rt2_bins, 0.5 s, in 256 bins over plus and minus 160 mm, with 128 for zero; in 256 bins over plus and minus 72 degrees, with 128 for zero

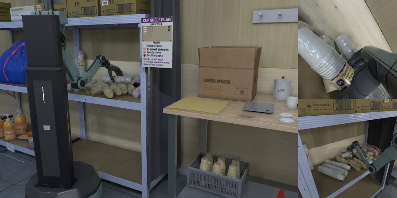R 648 -301 932, 4 -32 -95, 90 -40 17, 67, tips 19 12 149, 28 98 150, 5 98 150, -16 98 146. Base. Camera -1814 -900 1326, 97 11 -23, 11 -99 -1

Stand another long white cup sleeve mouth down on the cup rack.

0 128 128 128 128 128 128 151 131 164 120 128 111 125 128 116 126 128 125 127 128 128 128
